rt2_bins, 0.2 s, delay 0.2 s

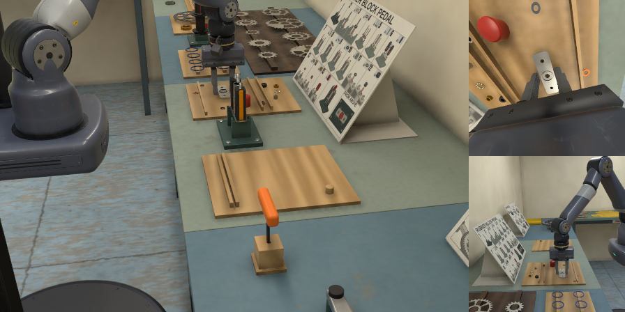R 479 262 871, 0 0 -100, -100 1 0, 34. Base. Camera 295 -1205 1456, 13 87 -47, 99 -15 -2

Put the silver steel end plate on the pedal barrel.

0 127 128 127 129 127 128 195 128 128 128
